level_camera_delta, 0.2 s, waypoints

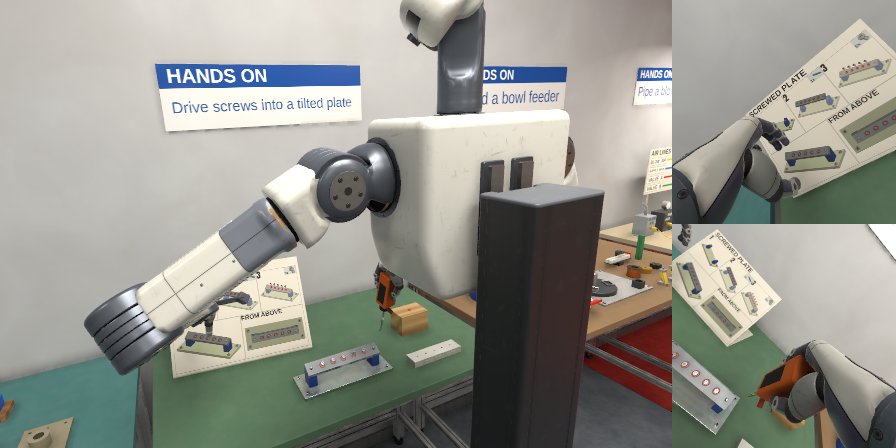R 116 453 972, -11 95 29, -54 -31 78, 36, tips 16 23 124, 22 73 126, 4 73 126, -13 66 122, -28 68 109. L -375 506 945, -16 91 39, 32 42 -85, 50, tips 15 -14 124, 23 -79 126, 6 -79 125, -10 -40 66, -21 -39 59. Base. Camera 701, -1 26 97, 100 5 0

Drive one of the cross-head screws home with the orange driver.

R478514455510494503485t504543482i499472491m500483495r500499500l500500500 L500500500500500500501t500500500i500500500r500500499l500500500 B500500500
